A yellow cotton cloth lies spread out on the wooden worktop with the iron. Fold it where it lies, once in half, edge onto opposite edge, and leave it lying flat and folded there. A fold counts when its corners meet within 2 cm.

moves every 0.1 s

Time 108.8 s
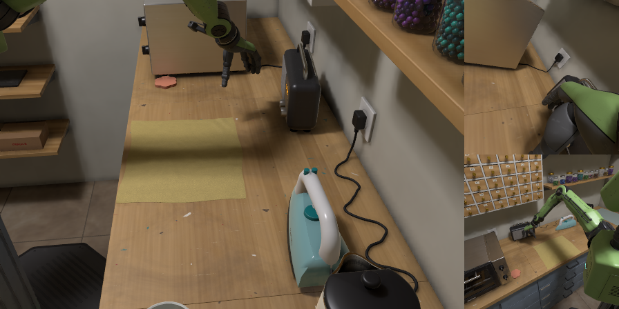C537 R502642537500600500563500578096t515488623i521606624m504606625r487607622e453541481

hold
R500498500
R500493500e500493500
R500486500e500486501
R499480500e500480500
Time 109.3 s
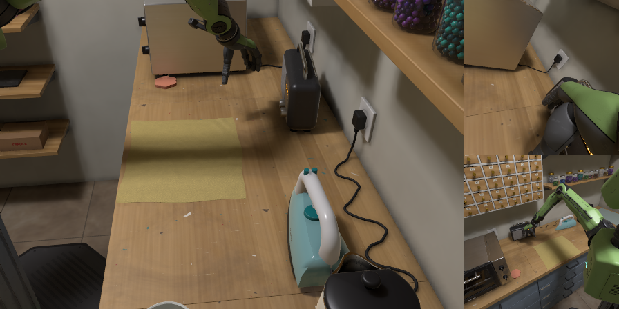C537 R503639537500600500563500578096t515488623i521606624m504606625r487607622e453538481

R499476500e500478498
R499471500e499476496
R500472500e499476496
R499476499e500477499
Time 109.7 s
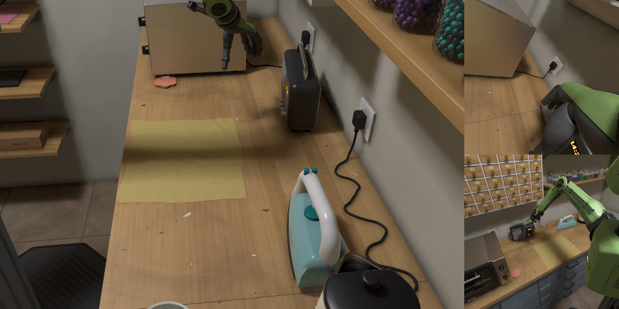C537 R503627537500600501563499578096t515488623i521606624m504606625r487607622e453527480

R499477499e500478499
R499476500e500478499
R499477500e500478500
R499477500e500478500
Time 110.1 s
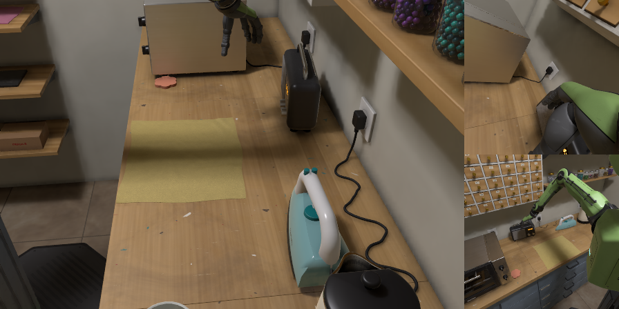C537 R503617537500600501563499578096t515488623i521606624m504606625r487607622e453517480

R499476500e500478499
R500476500e500478499
R499477499e500478500
R499479500e500479501
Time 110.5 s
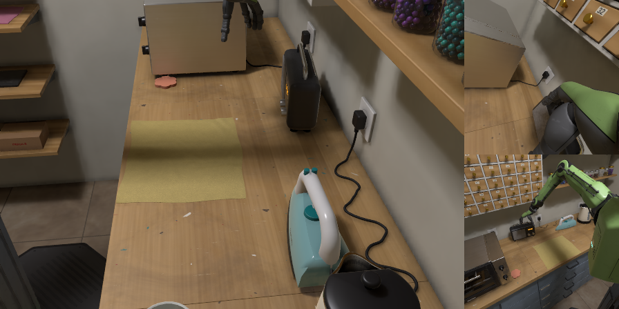C537 R503607537500600501563499578096t515488623i521606624m504606625r487607622e453507480

R499483500e501480504
R500490500e500487503
hold
hold
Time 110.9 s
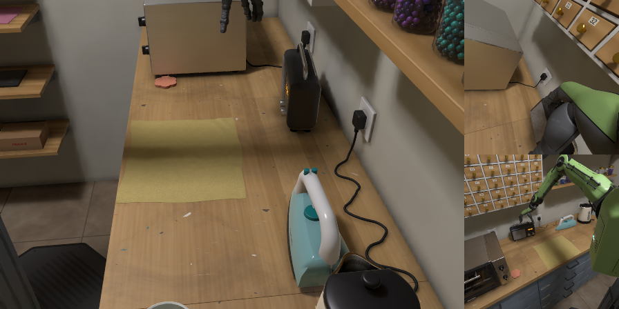C537 R502603536500600500563500578096t515488623i521606624m504606625r487607622e453502481

hold
hold
hold
R497502494501500498500r500496500
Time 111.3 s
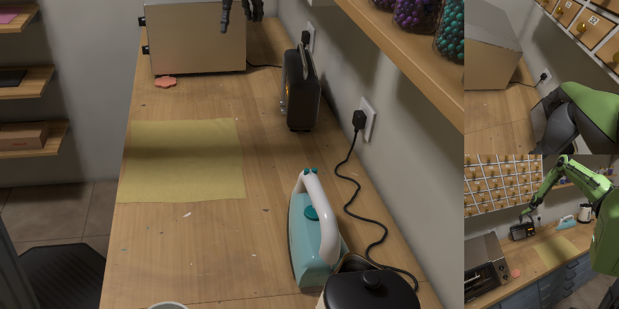C537 R503603536500600500563500578096t515488623i521606624m504606625r487607622e453502481

R494506487502500497500t500505501i500497501m500498500r500494500
R491511478503501495500t500503501m500497500r500498500
R489514472504502493500t500507501i500492501m500491500r500495500
R486515469504502492500t500506500i500494500m500490500r500495500
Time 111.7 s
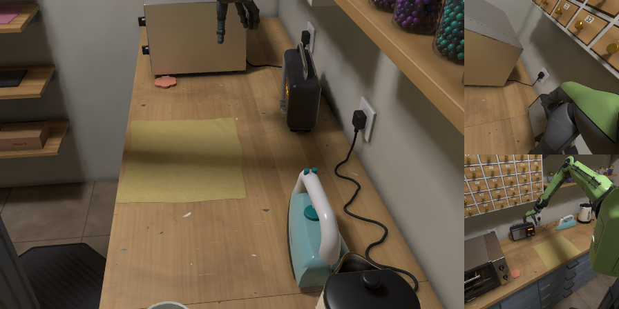C537 R500607528508600504564492577094t515492624i521601626m504602625r488601622e453506468

R484516468504502492500t500509500i500492500r500492500
R484517470503503492500t500504500i500496500m500495500
R484518473502503492500t500505500i500495500m500495500r500495500
R484518476502503492500t500505500i500496500m500495500r500495500
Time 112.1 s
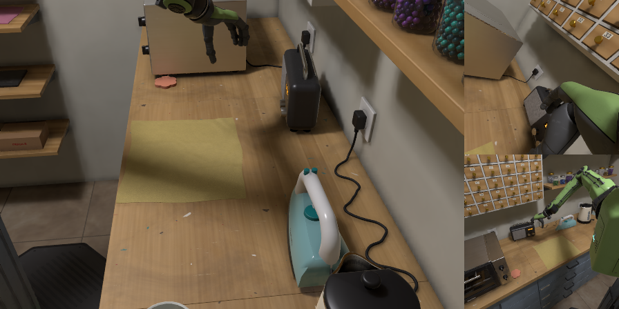C537 R493614516520598509565480573077t515501624i521593626m504593625r488593622e449521444

R485519479502504492500t500509500i500492500m500492500r500492500
R486521483501505493500t500505500i500495500m500495500r500495500
R487523487499505493500t500507500i500493500m500492500r500492500
R489525493498505494500t500504500m500495500r500495500
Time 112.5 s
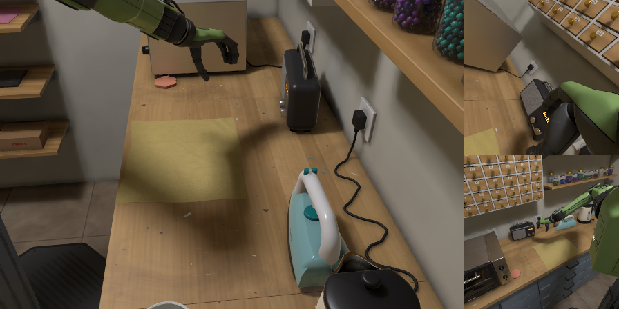C537 R488623508531595508567472568061t515509624i521585625m504585625r488585622e436548426

R491526499498505495500t500504500i500495500m500495500r500495500
R493526503496505496500t500504500i500495500m500495500r500495500
R495527508495505497500t500504500i500495500m500495500r500495500
R498528513495505499500t500504500i500496500
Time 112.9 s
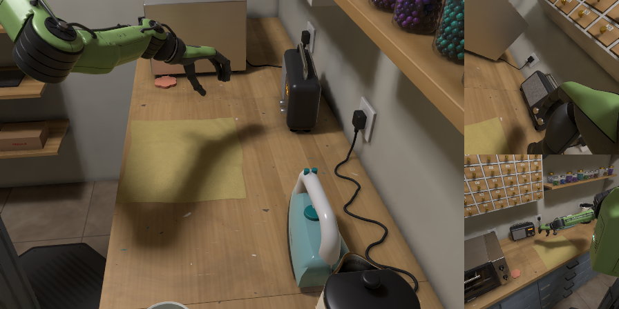C537 R485634508538593501571471565049t515514624i521578626m504578625r488578622e420578427

R501528516494505501500t500501500i500499500m500499500
R504526519493505502500t500507499i500496499m500498499
R506525521492504504500t500502500i500498500m500499500
R507525522492503505500t500507500i500496500m500498500
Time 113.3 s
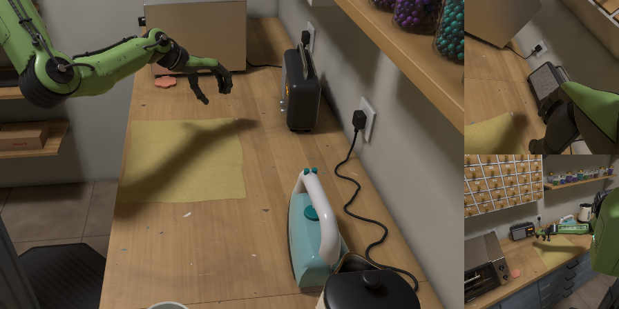C537 R486646516534593489576479562041t515519624i521575625m504575625r488577622e411598444

R508524522492503506500t500498500i500502500m500501500
R509520520492502507500t500498500i500502500m500501500
R508516517493502506500
R506512513495501505500
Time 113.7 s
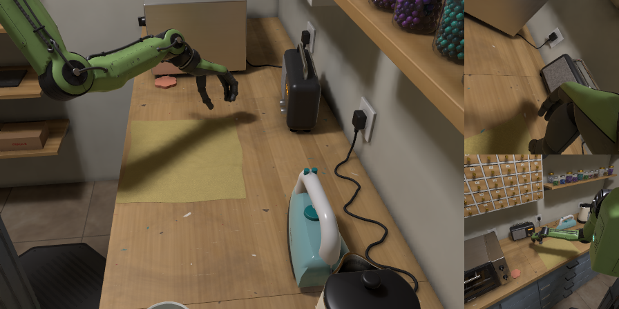C537 R490655524524594478579494561043t515518624i521576625m504576625r488577622e411605463

R504508509497501504500
R502504504
hold
hold
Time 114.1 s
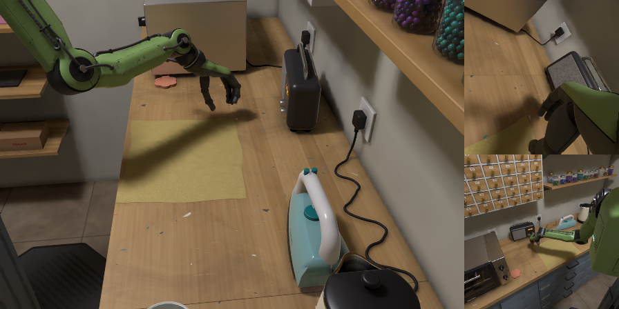C537 R490658526520595475580499560043t515518624i521576625m504576625r488577622e412606469

R500499500
hold
hold
R500499501
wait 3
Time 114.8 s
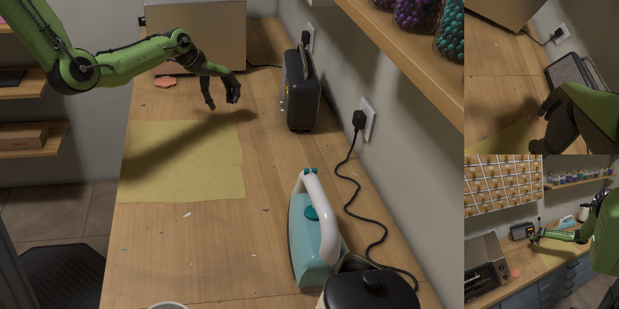C537 R490657526521595475580499560043t515518624i521576625m504576625r488577622e412606469

R500512500501501501500
R500523501503502502500
R501526501503502502500
R501522501503502502500
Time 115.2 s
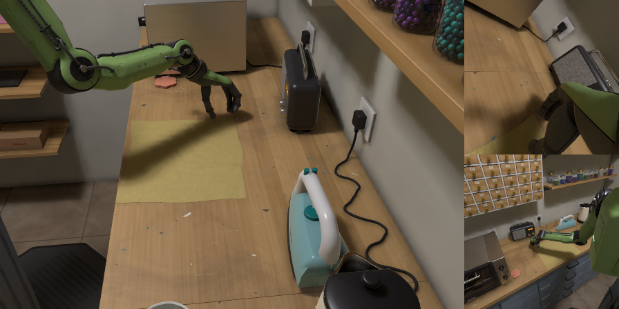C537 R491666527517596478581499558043t515518624i521576625m504576625r488577622e412606471

R500517500
R500511500
R500505500
hold
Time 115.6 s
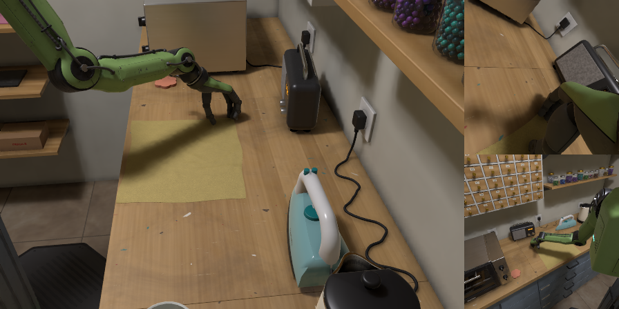C537 R491670527516596479582499558043t515518624i521576625m504576625r488577622e412607473

R499500500500500500500
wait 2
R500502500
R500503500
R500503499
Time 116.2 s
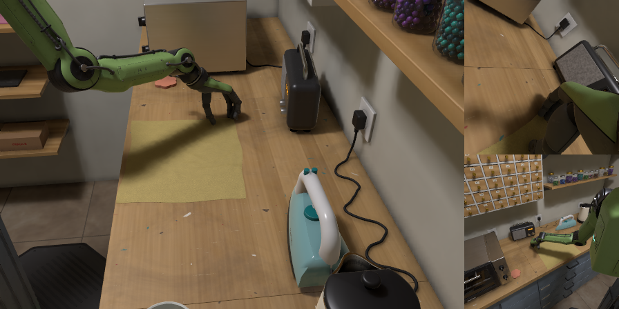C537 R491670527517596479582498558043t515518624i520576625m504576625r488577622e411607473

R500503499i501501500
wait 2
R499502499t500503500i500499500r500494500
R497502498t500510499i500495500m500498500
R497502498t501516497i500491499m500496499
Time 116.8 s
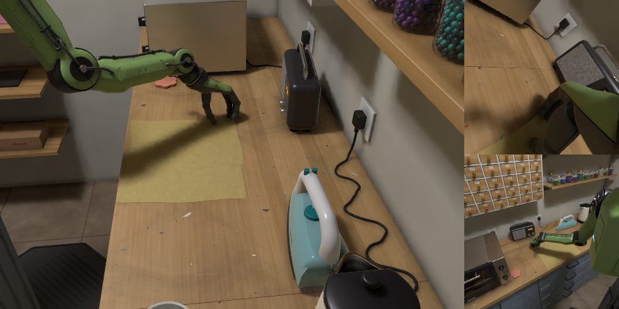C537 R490670527517596480582498558036t515524624i521574625m504575625r488572622e411607473

R497501497t501516497i500490499m500494499r500498500
R496501497t501512497i500491498m500494499r500497500
R496501497t500504500i500495500r500496500
R497501498t500503500i500495500m500496500r500495500
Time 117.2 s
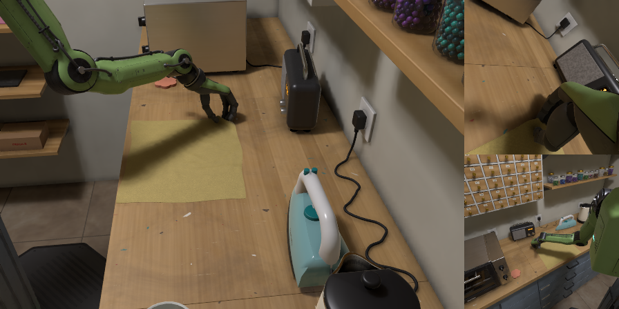C537 R489670526516596479582499558014t516537621i521565624m504568624r488568622e410607471

R498501498t500500501i500498500r500496500
R497501498t500504499i500495499m500496500r500496500
R497501498t500502500i500497500r500496500
R497501498t500505499i500496500m500496500
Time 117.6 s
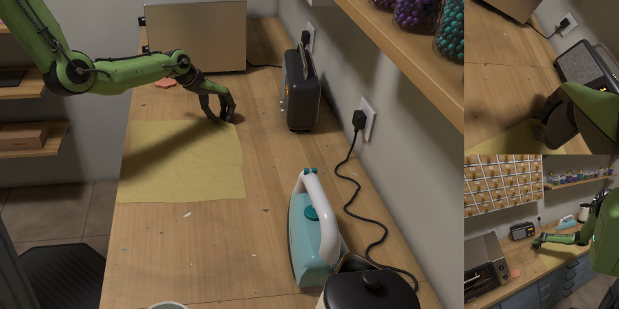C537 R488670525516596479582499558007t516540621i521561624m504564624r488562622e410607470

R497501498t500502500r500497500
R497501498t500506498i500495498m500496499r500497500
R497501498t500506498i500495498m500496499r500497500
R498501498i500496499
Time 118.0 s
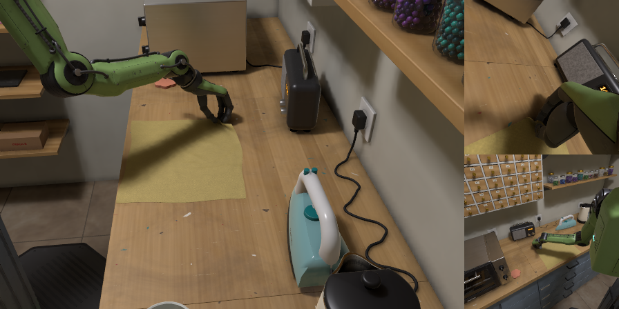C537 R487671524516596479582499558000t516544620i521558623m504559623r488559622e409607469

R498500498
Ri500495499m500499500r500499500
Rt500505498m500499500
Ri500494499m500498500r500498500
hold
Rt500506498
Rm500499500r500499500
hold
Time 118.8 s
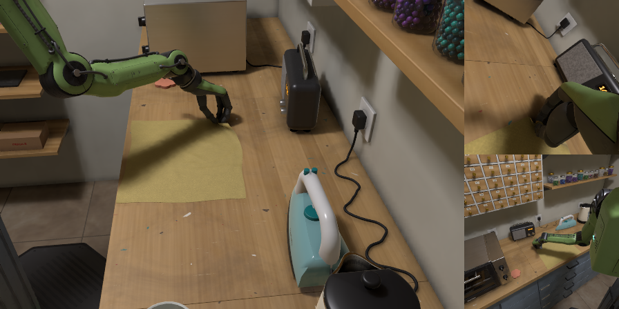C537 R486670524516596479582499558000t516544621i521557624m504557624r488556622e409607468

R499499500t500505499r500499500
R498496499t500504499
R497492496m500499500r500499500
R495489492499500499500t500500501i500497499r500499500
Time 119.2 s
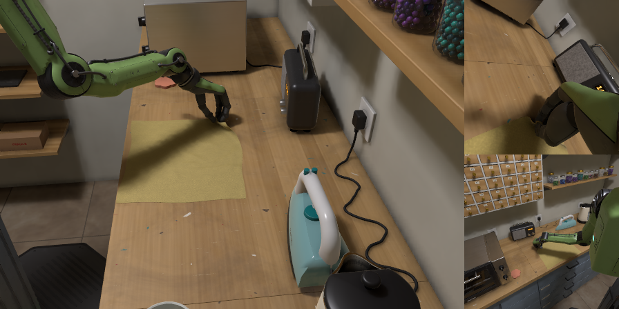C537 R485668522517596479582499558000t516544621i521557624m504557624r488555622e408607466

R495487491499500499500t499496502i500499500m500501501
R495488491498500499500
R497493494t500499500i500499500m500500501r500499500
R498498498
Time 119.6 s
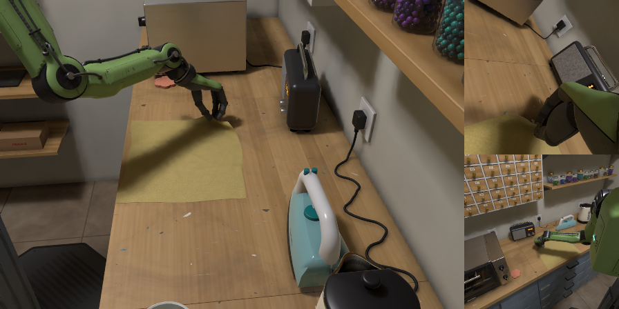C537 R484664519518596477582499558001t515541623i521556624m504558625r488554622e408606461

Rr500499500
R500500501
hold
hold
R492493498503501499500
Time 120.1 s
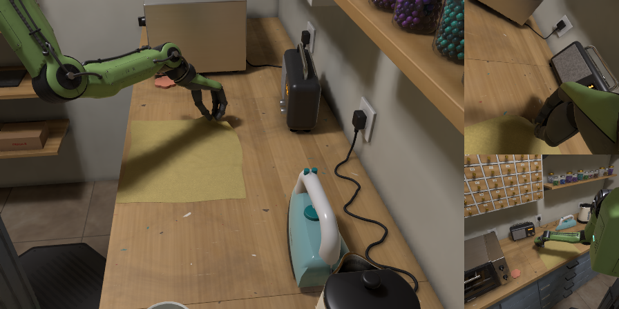C537 R484664519518596477582499558001t515541623i521556624m504557625r488553622e408606461

R484486495505501499500
R475484489506502499500
R469487485507503501500
R465494482507504503500
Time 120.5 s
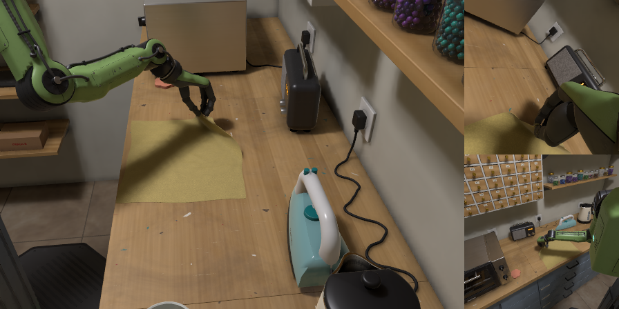C537 R474658515518597485583493555001t515541623i521556624m504557625r488553622e403604449

R464502482507505505500t500502500i500499500
R467509484507507506500t500503499i500498499m500499499
R471513487507508507500t500502500i500498500
R478515491506508507500t500499500i500499500r500499500
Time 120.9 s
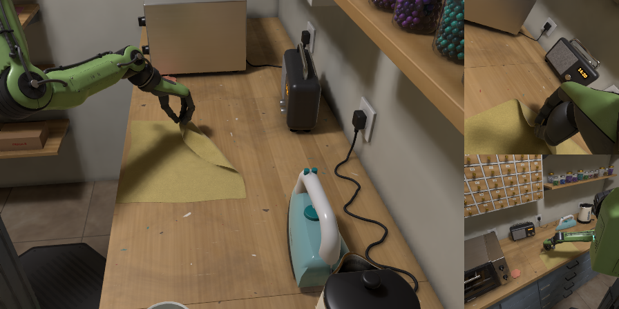C537 R460661508509599494589495546000t515542623i521556624m504556624r488553622e397600437

R484515495505508506500
R489514497505507505500t500501500
R493513498504506504500t500501500m500500501
R495511499503505503500
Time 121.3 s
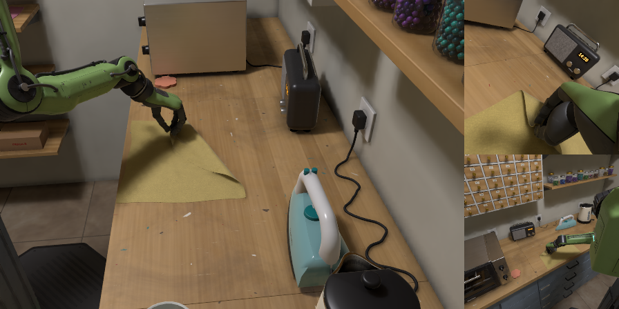C537 R455667507501600501593499536000t515541623i521555625m504556624r488552622e393601436

R496507500502504502500
R498504500501503501500
hold
R500500500500500500500
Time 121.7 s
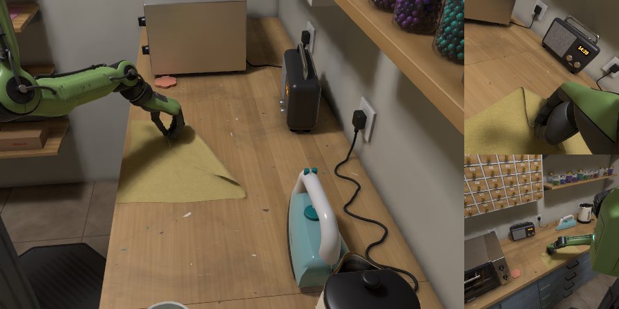C537 R453669507499600503595500532000t515541623i521555625m504556625r488552622e392602437

hold
hold
R496500498
R493500495499499501500
R492500494498499501500
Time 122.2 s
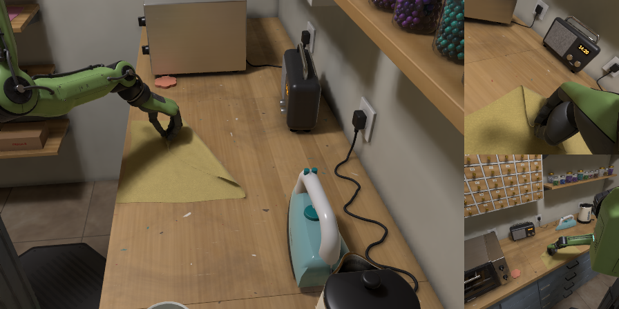C537 R452669505498600502594501533000t515541623i521555625m504556625r488552622e391601436

R494499495
R496499497499499500500t500495501i500504501m500504500r499506501
Rt500484501i500514501m500513500r500511500
R499499500t500478501i500518500m500518500r500522500
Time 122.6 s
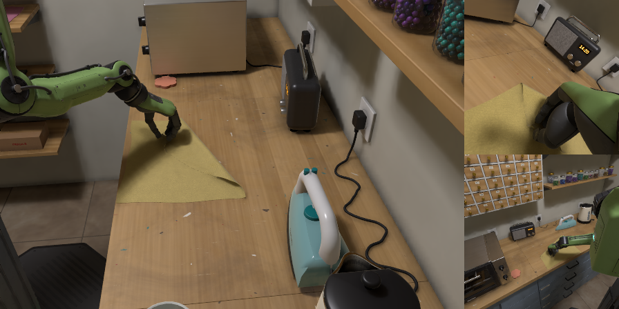C537 R450669504498600501594502534018t515531624i521564626m504565625r487561622e390601434

Rt500482500i500515500r500517499
R500499500t500490500m500508500r500512500
R500499500r500505500
R500498500r500502500
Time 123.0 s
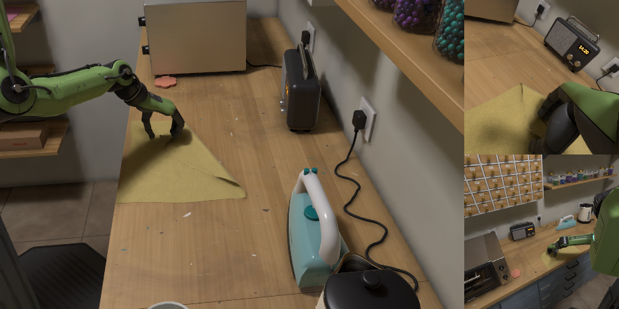C537 R450668504498600500594502534043t515517624i521575625m504576625r487577622e390600434

R500498500500499499500
hold
hold
hold
R500496501
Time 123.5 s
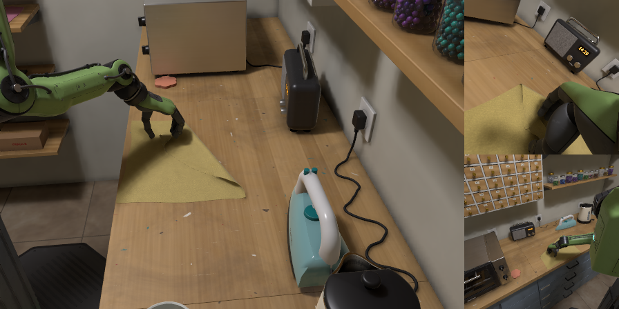C537 R450668504499600501594501535044t515517624i521576625m504576625r487577622e391600434

R499492501500498499500
R499488500500496498500
R500486499499497497500
R505484497498500498500
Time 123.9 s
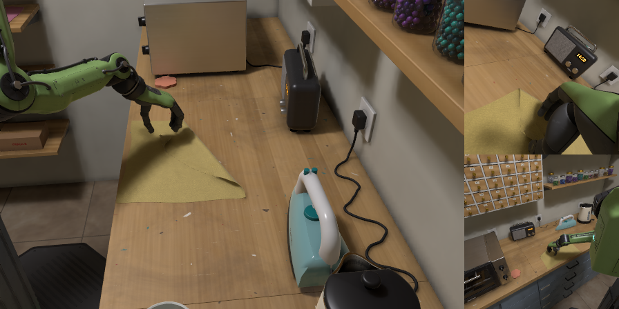C537 R451662504502600500592499538044t515517624i521576625m504576625r487577622e392598431

R511484494497505499500
R518481490495509499500
R523478487493512498500
R526480483492515498500
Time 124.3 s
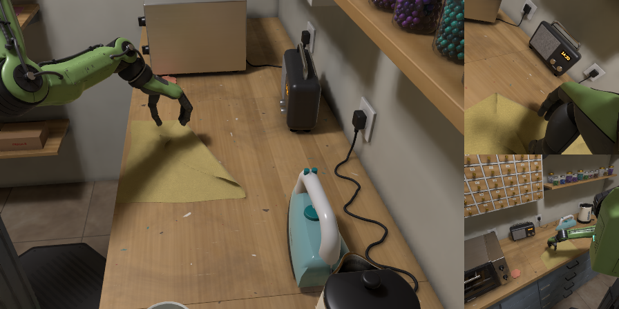C537 R459654499503600491597499524044t515517624i521576625m504576625r487577622e400594430

R527485480492516498500
R528490477491516498500
R529494476491516498500
R529498475492516498500
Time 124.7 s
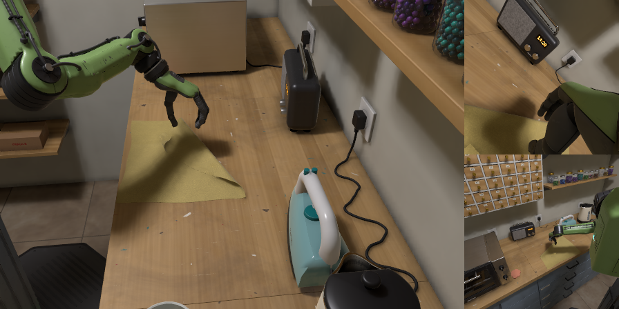C537 R471651489502598479600498501044t515517624i521576625m504576625r487577622e408593433

R528500474492516499500
R528500473492516499500
R527501472493517499500
R527502472493517500500
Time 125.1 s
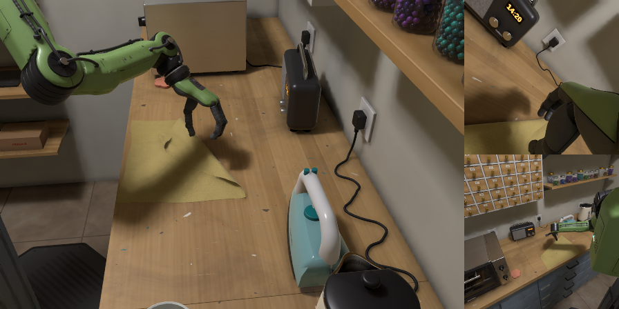C537 R482651477496595468597496476044t515517624i521576625m504576625r487577622e414593438

R526503471493516500500
R525504470494516500500
R523506468495516500500
R521508467496515501500
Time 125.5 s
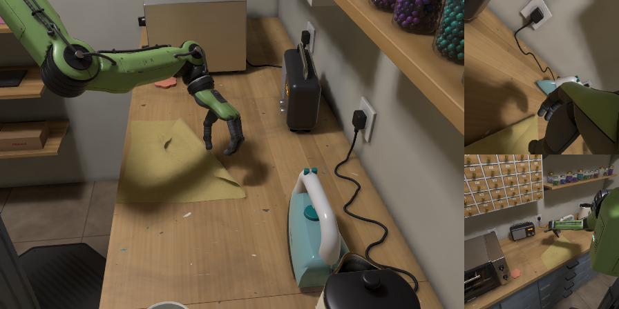C537 R492654464486592463588495454044t515517624i521576625m504576625r487577622e421592445

R519511468496515502500
R516512471498514502500
R511512475499512501500
R507509480499509500500
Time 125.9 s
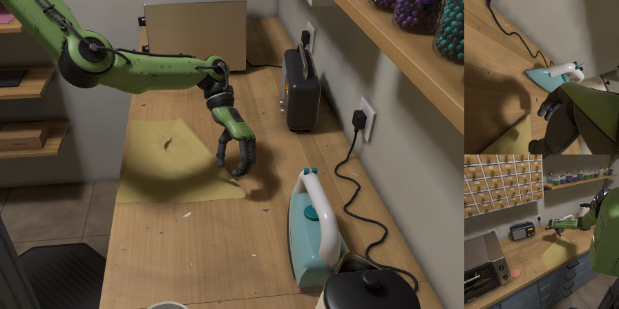C537 R498659452476590464578496437044t515517624i521576625m504576625r487577622e426591453

R504506486499506500500
R501502492
hold
R499499499500500500500
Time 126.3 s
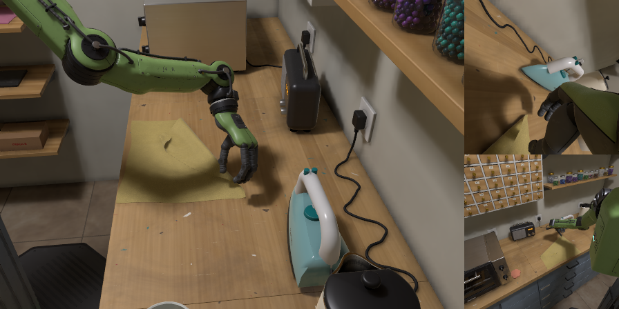C537 R499660449475590465575496435044t515517624i521576625m504576625r487577622e428591454

R500500500
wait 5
R499500500
hold
hold
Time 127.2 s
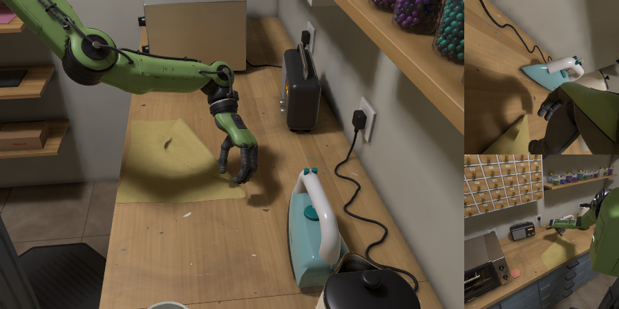C537 R499661449475590465575496434044t515517624i521576625m504576625r487577622e428591455

R500500500500500500500
hold
R499505500501499499500
R497515499503497497500
R496521498504496496500
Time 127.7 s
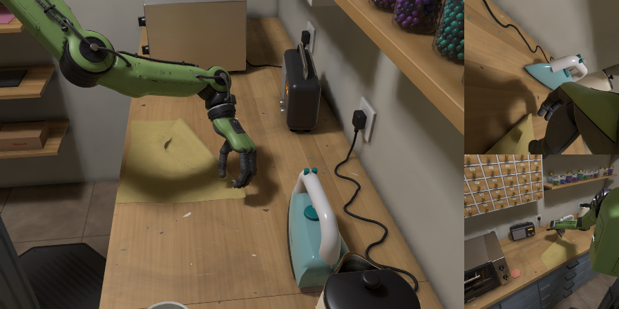C537 R498665449478592467577495436044t515517624i521576625m504576625r487577622e427592454

R496519498504497496500
R498514499503498496500
R499511499503499497500
R500507500
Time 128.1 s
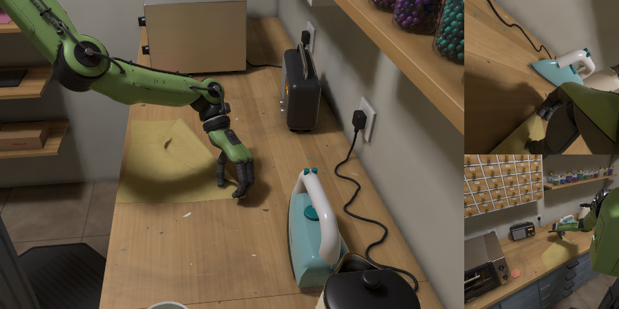C537 R498670449483594471578495438044t513517624i521576625m504576625r487577622e424593452

hold
hold
hold
R498503499t503503500i500498500m500499500r500494500
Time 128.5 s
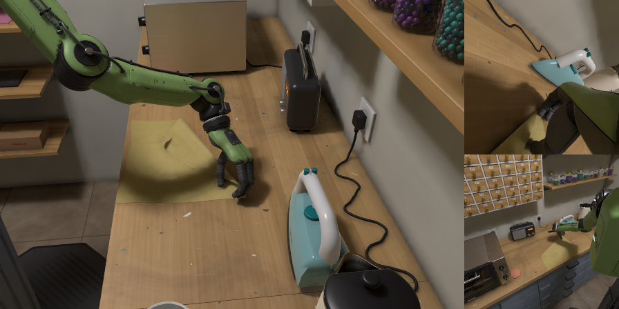C537 R498670449483594471578495438044t513518624i521576625m504576625r487576622e424593453

R496502500t503510499i500495499m500497499
R496502501t503516498i500491499m500496499
R496501501t503517497i500490498m500495499r500498500
R497501500t503513498i500491499m500495500r500497500
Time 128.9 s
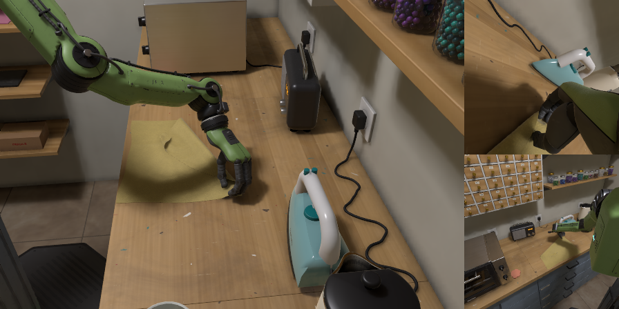C537 R497671449483594471578495438021t515534622i521568624m504571624r487570622e423594452

R497501501t501508498i500492499m500495500r500496500
R496501502t501505499m500495500r500495500
R496501503t500505499i500494499m500495499r500496500
R497501502i500495499m500496499r500496500
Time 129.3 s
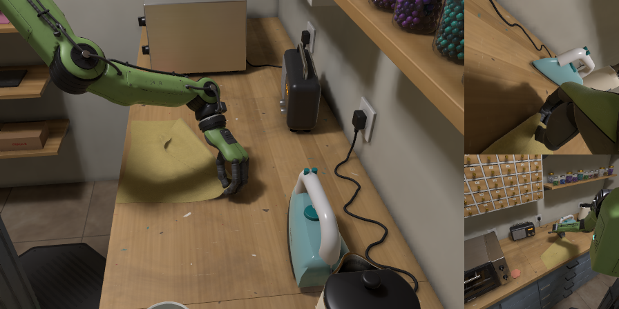C537 R495671450483594471578495438007t516541620i521561623m504565624r487565622e422594451

R498501502t500503500m500497500r500497500
R498500502t500503500i500496500m500497500r500497500
R497500503t500503499m500497500r500497500
R497500503t500504499i500496500m500497500r500497500
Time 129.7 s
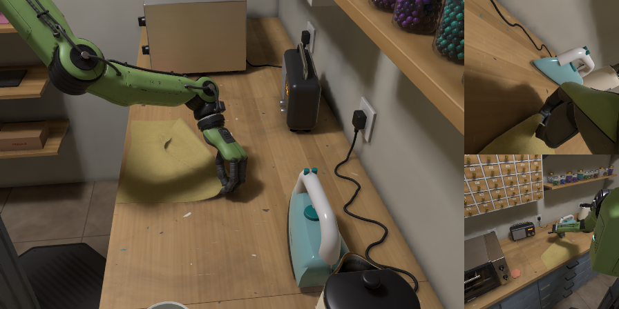C537 R494671451483594471578495438001t516544620i521558623m504561624r487561622e422594451

R497501502t500504499i500496499m500497500r500497500
R497501502r500497500
R497501502500499500500t500505499i500495499m500497500r500497500
hold
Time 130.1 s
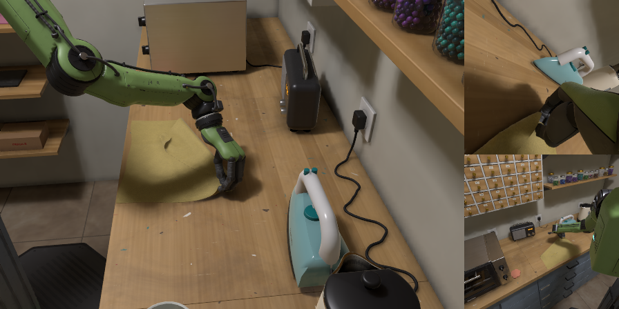C537 R493670452484594471579495439000t516545621i521558624m504558624r487557622e421594450

R499501501500500500500i500494498r500498500
Rt501506498i500492498m500498500r500498500
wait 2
Rt500507497i499492497m500498499r500498500
Rt500507498
R499500501t500506498i500493498m500499500
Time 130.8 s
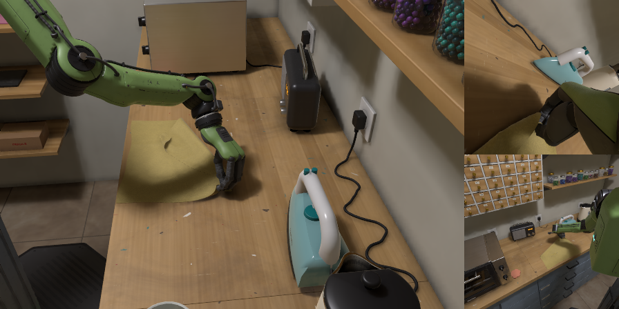C537 R493670452484594471579495438000t516544621i520557625m504555623r487554622e421594450

R498497502499500501500t501505498
R497492504498500502500t501504499
R496488507498500502500t500502499i499494498
R494487509498500502500t500499501i499497499m500501501r500499500
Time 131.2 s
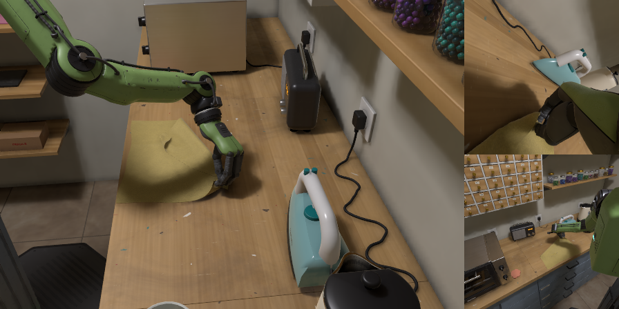C537 R492667453482593469579495439000t516544622i521557625m504555624r487553622e421594449

R493488509498500501500t500497501
R495493505t500498501
R498498502i500498500
hold
